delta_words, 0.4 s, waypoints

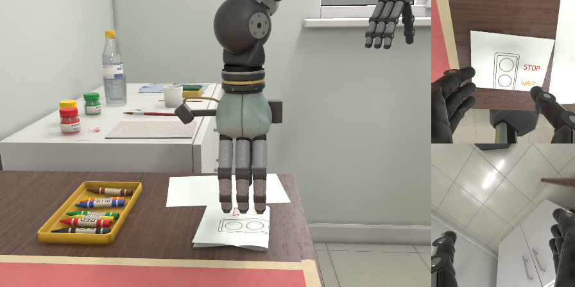R 424 82 1088, 0 100 0, -76 0 -66, 126, tips 0 -75 145, 23 74 147, 0 74 147, -23 74 147. L 40 258 611, 2 100 -1, 11 1 99, 75, tips 0 47 145, 23 -46 147, 0 -45 147, -23 -46 147. Camera 1088, 0 29 96, 100 1 0

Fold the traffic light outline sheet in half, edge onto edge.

R right 0 tipaway 0 L right 14 down 10 away 3 tipaway 0 open 1t500500500i500500500m500500500r500500500
